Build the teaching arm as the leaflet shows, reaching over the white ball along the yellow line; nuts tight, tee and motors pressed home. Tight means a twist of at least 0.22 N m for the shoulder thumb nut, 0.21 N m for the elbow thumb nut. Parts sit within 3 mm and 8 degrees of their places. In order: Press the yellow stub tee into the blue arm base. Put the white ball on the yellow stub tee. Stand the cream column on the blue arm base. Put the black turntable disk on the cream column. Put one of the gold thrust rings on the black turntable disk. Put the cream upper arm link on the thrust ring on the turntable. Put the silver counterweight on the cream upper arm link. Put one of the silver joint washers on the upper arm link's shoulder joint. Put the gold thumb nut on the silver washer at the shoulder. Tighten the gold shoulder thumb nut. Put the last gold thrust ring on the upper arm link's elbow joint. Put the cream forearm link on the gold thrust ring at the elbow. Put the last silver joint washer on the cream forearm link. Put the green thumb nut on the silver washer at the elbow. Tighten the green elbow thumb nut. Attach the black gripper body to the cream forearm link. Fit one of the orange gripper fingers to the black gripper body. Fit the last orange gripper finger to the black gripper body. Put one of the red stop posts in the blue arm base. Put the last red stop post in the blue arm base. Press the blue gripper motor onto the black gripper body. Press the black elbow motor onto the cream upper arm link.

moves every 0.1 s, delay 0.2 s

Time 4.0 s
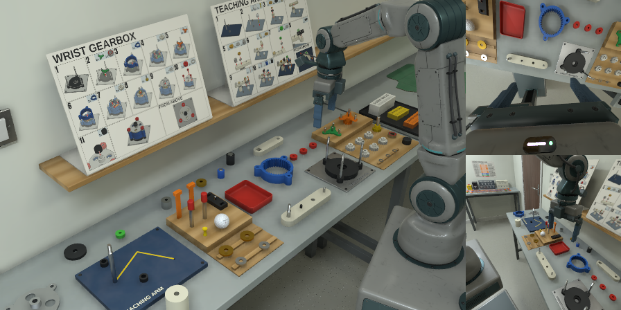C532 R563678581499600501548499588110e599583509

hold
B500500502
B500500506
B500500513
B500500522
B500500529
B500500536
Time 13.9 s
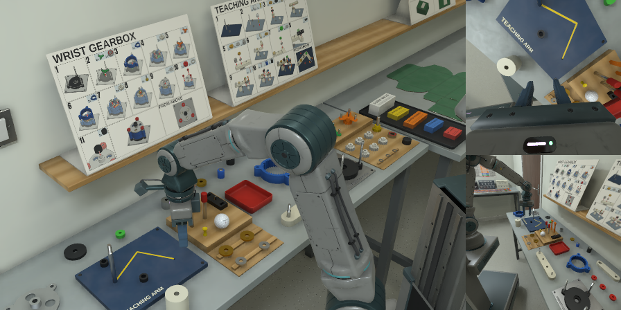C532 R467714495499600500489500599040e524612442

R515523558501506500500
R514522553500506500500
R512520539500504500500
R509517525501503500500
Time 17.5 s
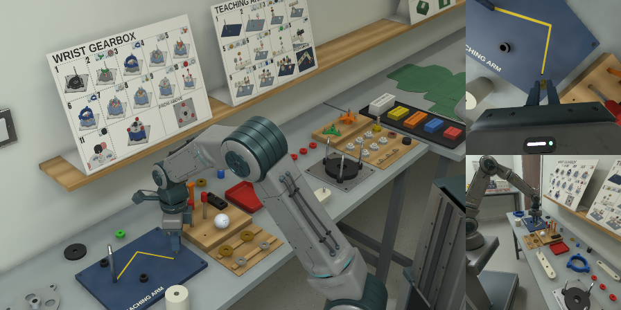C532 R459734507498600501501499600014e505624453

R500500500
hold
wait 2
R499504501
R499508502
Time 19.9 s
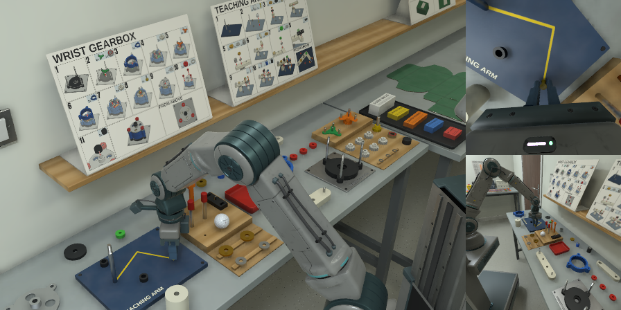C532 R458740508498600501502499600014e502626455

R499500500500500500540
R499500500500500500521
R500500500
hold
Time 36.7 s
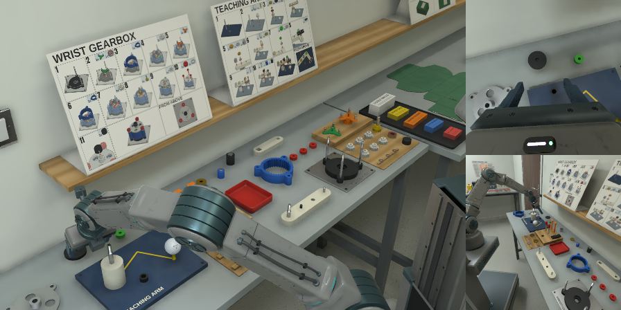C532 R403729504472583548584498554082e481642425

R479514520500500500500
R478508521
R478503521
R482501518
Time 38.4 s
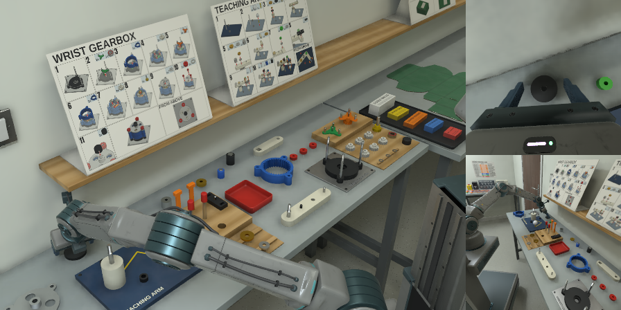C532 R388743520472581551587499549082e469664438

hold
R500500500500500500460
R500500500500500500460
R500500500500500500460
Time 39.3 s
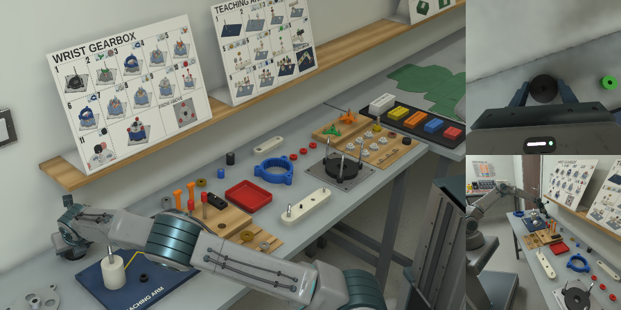C532 R388745520472581551587500549058e468665438

R512485473
R507488468
R503489468e506491471
R503484472
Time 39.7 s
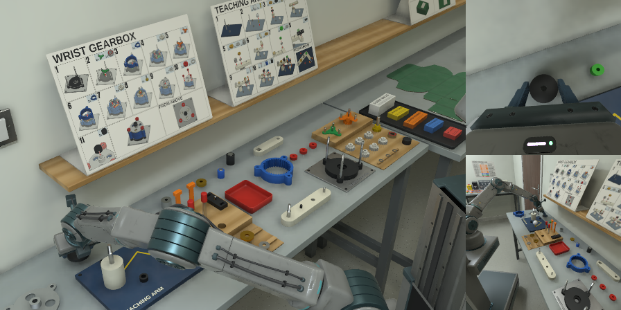C532 R393739511471581551587500549058e472657431

R507477476
R515461483
R524448488
R535443489
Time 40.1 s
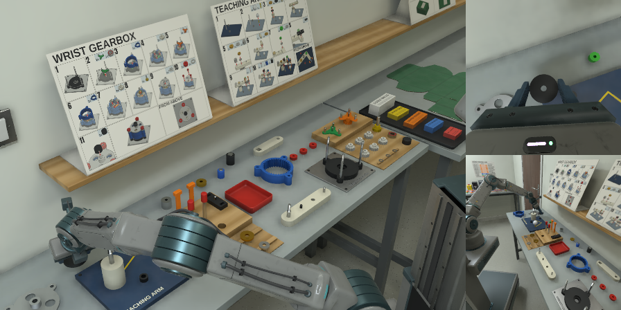C532 R396729500471581551587500549058e477648419

R544448486
R547456484
R545466484
R533489487
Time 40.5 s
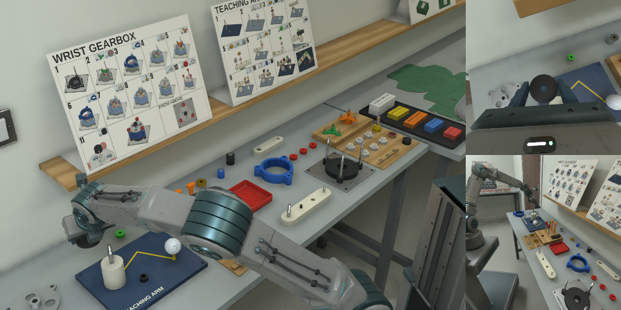C532 R409710495471581551587500549058e489635414

R518509489
R506514494
R502507497
hold
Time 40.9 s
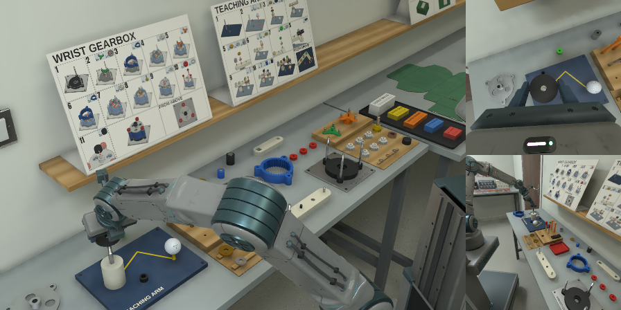C532 R421707490472581551587500549058e501625409

hold
hold
R500505501
R500510501
R499513500
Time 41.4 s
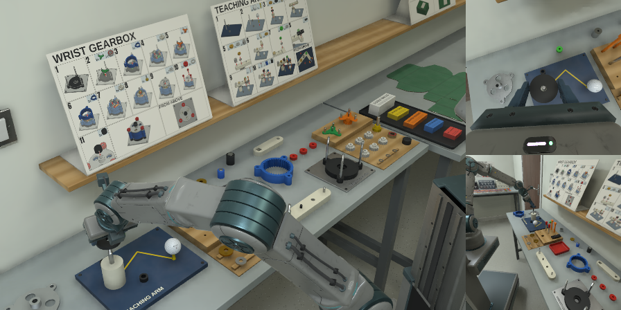C532 R421707489472581551587500549058e501626408

R499512500
R500508500
hold
R500500499
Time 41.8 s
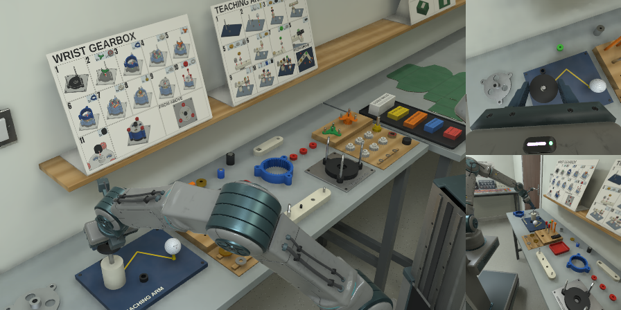C532 R421712490472581551587500549058e499627408

hold
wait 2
R500508500
R501518500
R501525501
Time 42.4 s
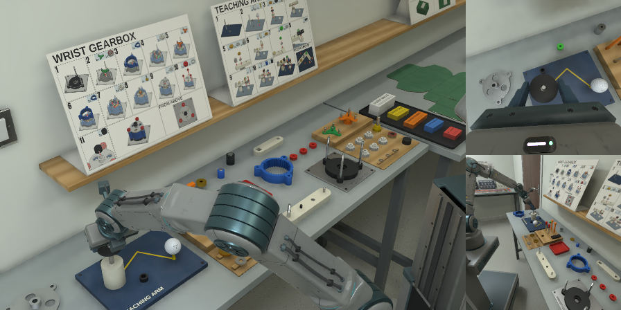C532 R421713490472581551587499549058e499627408

R500525501
R501521500
R501515499
R501508500
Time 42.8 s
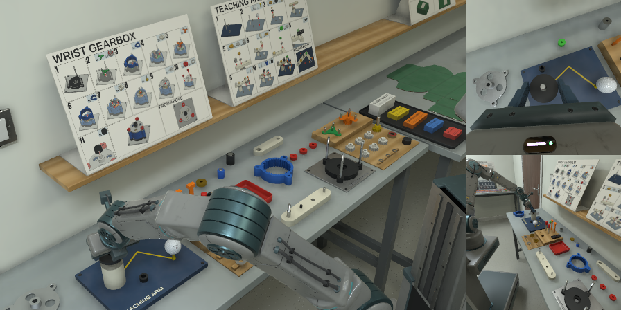C532 R421721490472581552587500549058e495630409

hold
hold
R501501500499500500515
hold
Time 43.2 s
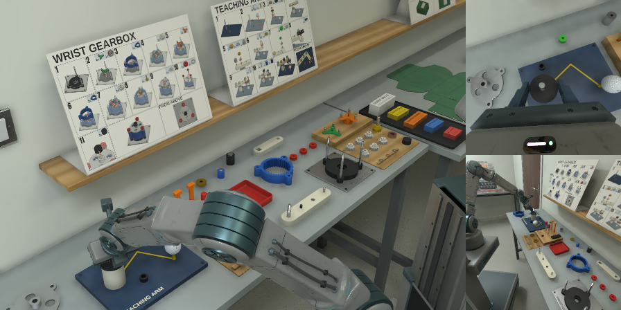C532 R421725490471581552587500549058e494631409

hold
hold
R500497500
R501487500
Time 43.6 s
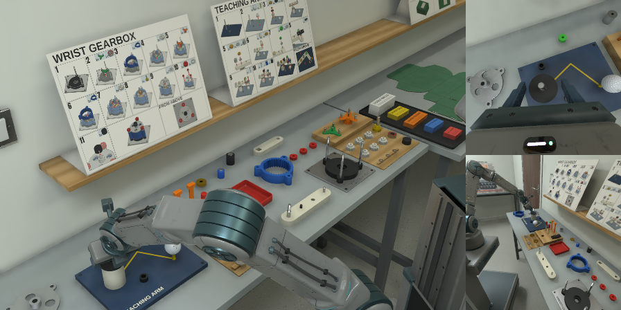C532 R421725490471581551587500549073e494631410

R502473501499500499500
R509458504497499498500
R518453509495497496500
R538471516492496493500
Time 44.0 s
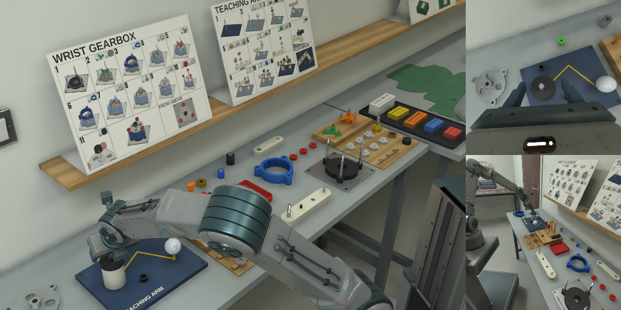C532 R421718490472582550587500549073e496629410

R554496522490495491500e530476533
R563517525488494491500e525481537
R563524524488494491500
R562530522488494491500
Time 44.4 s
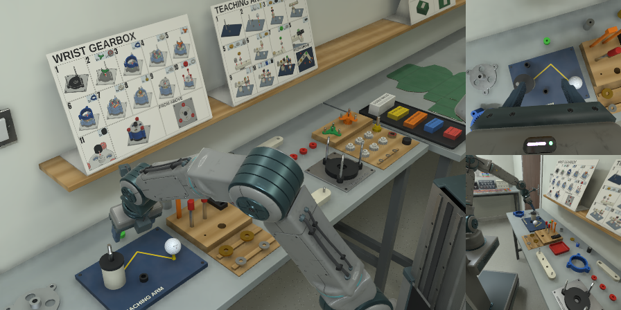C532 R441711498478591536583498556073e511617423

R561533520488494490500
R563532521488494490500
R563527522488494491500
R561524523488494491500
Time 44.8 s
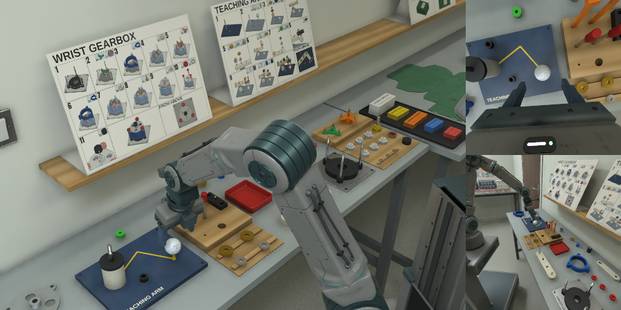C532 R464722505487597521578497562073e515615434

R556524521489495492500
R541525515492496493500
R526523508495497496500
R511515503
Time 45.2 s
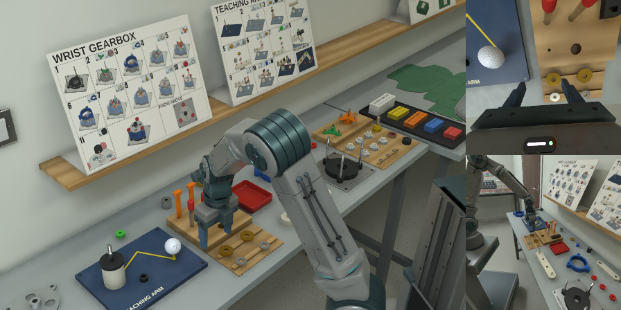C532 R489733514497600504573499569073e514617450

R504506501
R500500500500500499500
hold
hold
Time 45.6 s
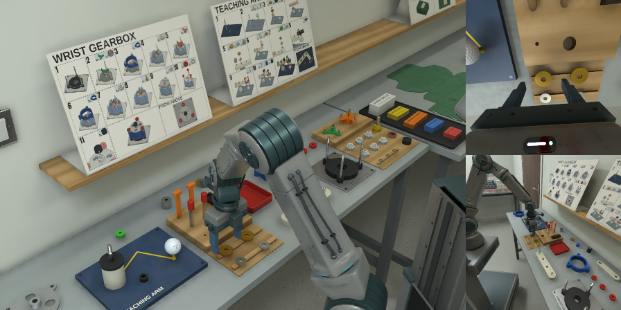C532 R492737514499600502572500570073e512619453

hold
R500506501500500500481
R499513501
R499517501
R499516501
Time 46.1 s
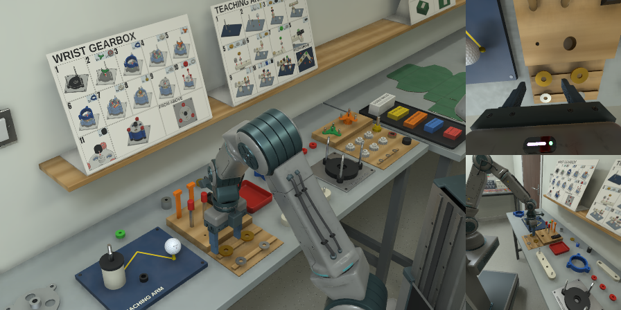C532 R492738514500600502571499570061e512619453

R500510501
hold
hold
R500500499500500500460
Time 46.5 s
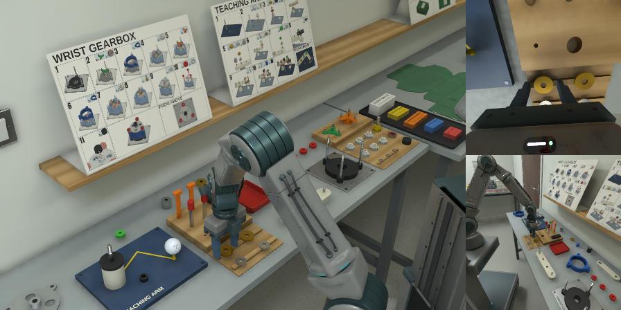C532 R492744515500600501572499570054e509622456

R500500499500500500460
R500500500500500500461
hold
R500498500
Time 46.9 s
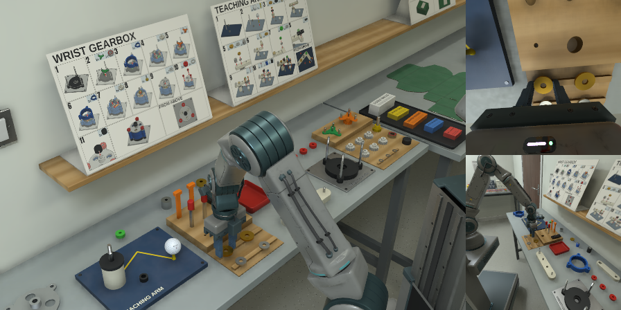C532 R492744515500600501572499570039e509622456

R497490499
R492480497500499500500
R477471492500497500500e503493480
R463467486500496500500
R452467482500495500500
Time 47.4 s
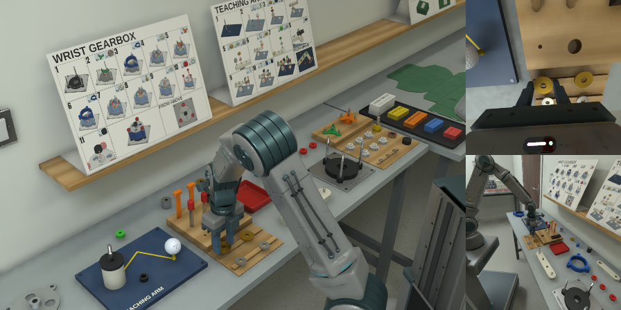C532 R490739514500600501571499570039e510620454

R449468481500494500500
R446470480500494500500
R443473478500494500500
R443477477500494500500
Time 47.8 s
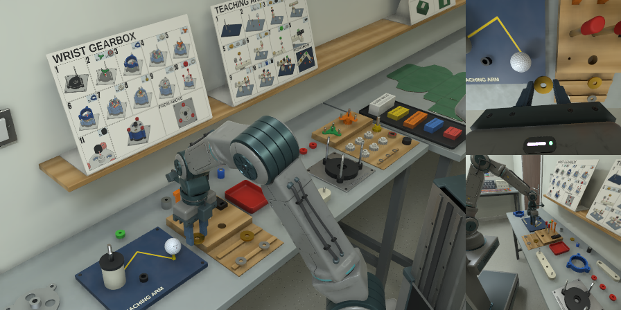C532 R470725507500600502565499576039e510619445

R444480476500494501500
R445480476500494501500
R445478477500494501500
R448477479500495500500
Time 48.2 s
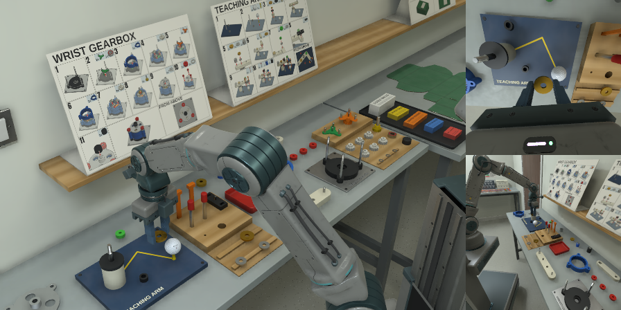C532 R447716498499600502559499581039e504621440

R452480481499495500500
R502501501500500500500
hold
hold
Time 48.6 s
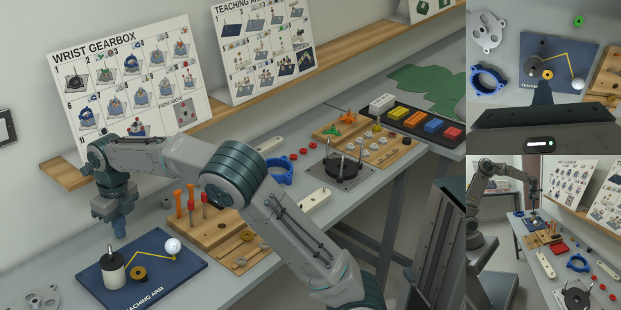C532 R427708490499600501553499585000e496627439

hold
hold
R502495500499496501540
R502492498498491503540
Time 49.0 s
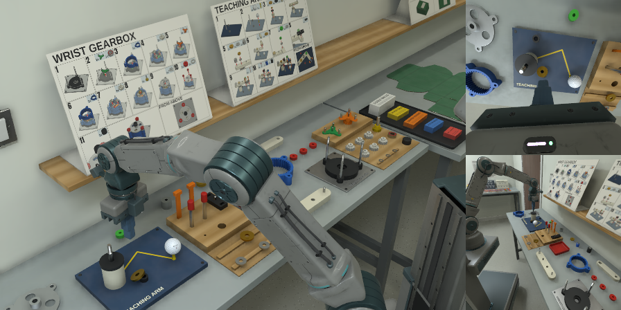C532 R434711493500600502555499584000e498625439

R502501497497485505540
R504515496497480507515
R503527495496476507500
R502530495495475508500
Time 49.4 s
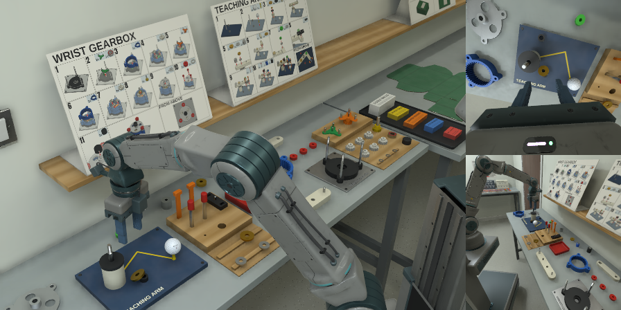C532 R435710492495600499542504591054e501623440

R500532496495476508500
R498533498496478507500
R496530499497483505500
R496524500498489504500
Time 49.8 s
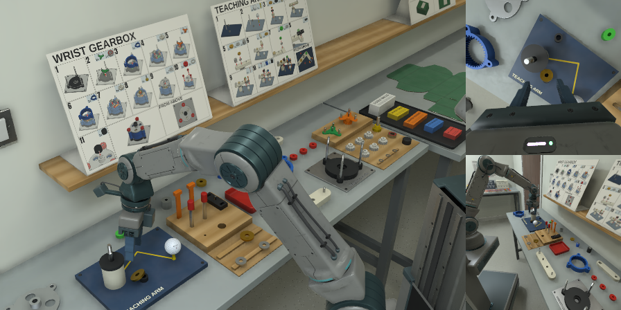C532 R436723490486598489508512599054e503623446

R498514500499494502500
hold
hold
hold
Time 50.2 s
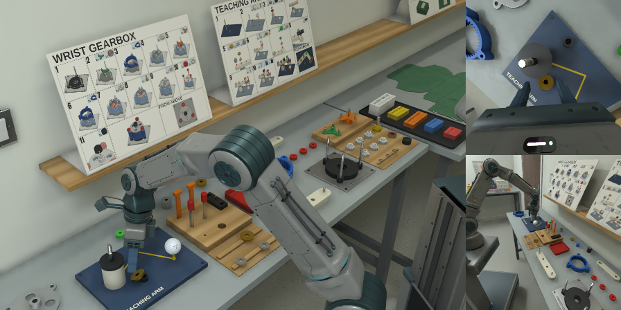C532 R434731490484597484493515599054e500627451

R501510499499501499500
R501521498498501498500
R501526499498501497500
R500522500
R500513500
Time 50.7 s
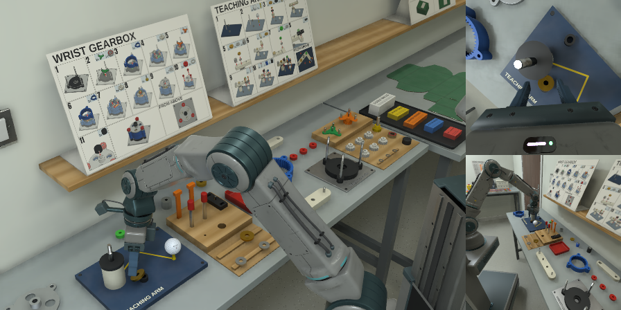C532 R435735490485597483494516599054e498628452

R500506499499500500500
hold
R500499500500500500500
hold
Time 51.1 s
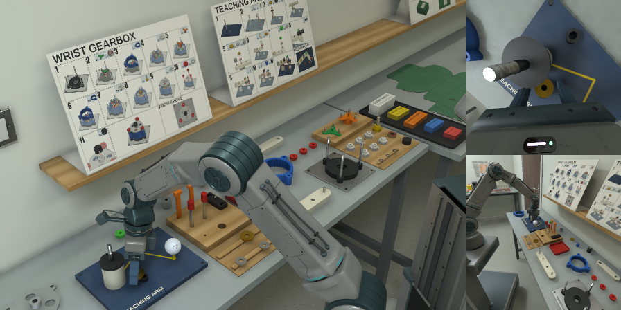C532 R435741490486597482495518598054e495631454

hold
hold
R500500500500500500460
R500500500500500500460
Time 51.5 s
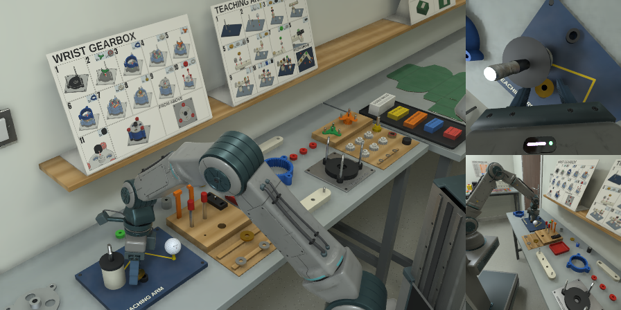C532 R435741490486597482495517598054e495631454

R500500500500500500460
R500500500500500500490
R501494500500500500490
R501483500500500501490
R502467500501499503500e516484491
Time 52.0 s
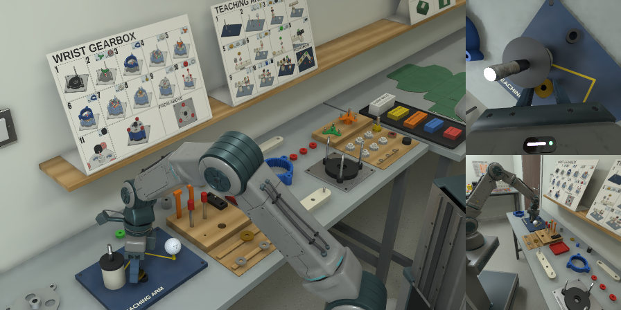C532 R435741490486597482495517598039e495631454

R504452501501498507500e526477489
R499442500502496513500
R489437498504494520500
R476442494505493524500
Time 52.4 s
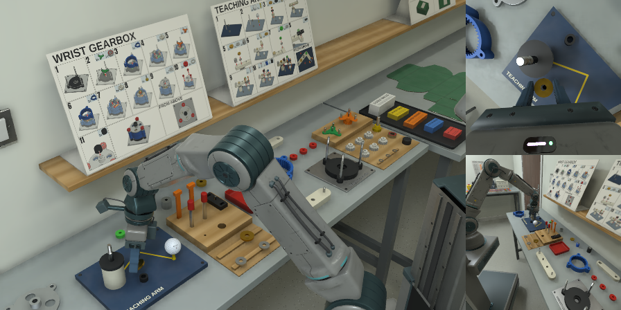C532 R435729490482597483493516598039e501625451

R464453490505492526500
R466476492504494522500
R477502496503496515500
R490515499501498508500
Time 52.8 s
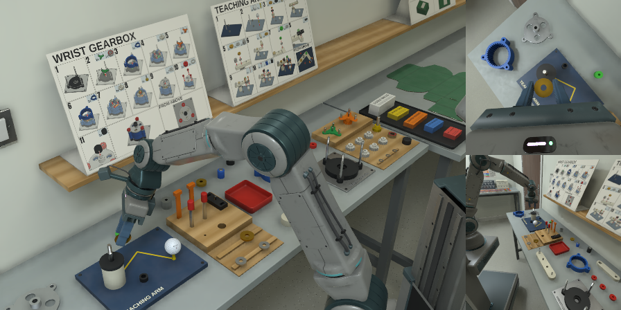C532 R425705487451586486479504598039e516616448

hold
R500503500500500501500
hold
hold
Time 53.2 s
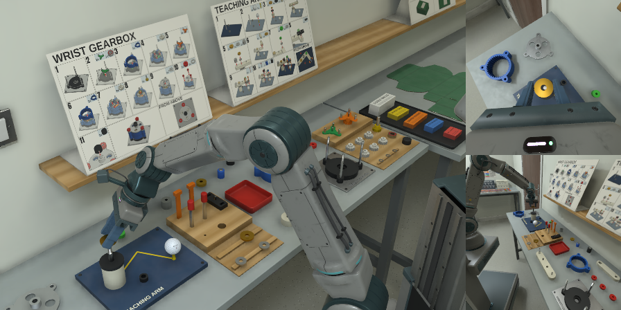C532 R420708487443581486476500597039e515617450

hold
R501504501
R501508502
R500512502
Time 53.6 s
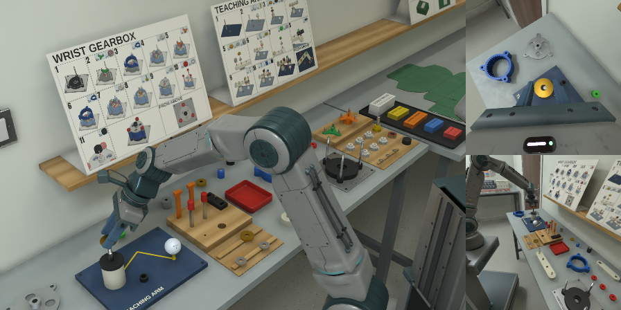C532 R421708487443581486476500597039e516617450

R500511500
R500507500
R501503500
hold
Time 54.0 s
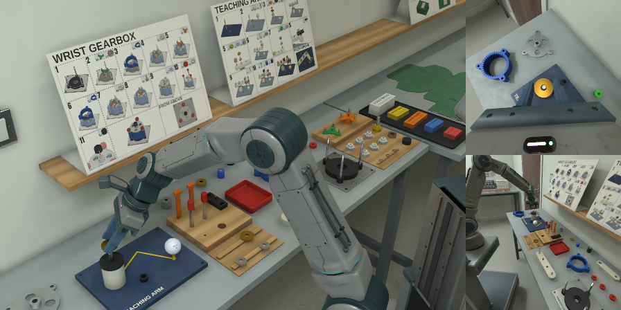C532 R421713487443581486476500597039e514618451

hold
hold
R500507500
R500515500
R501521500
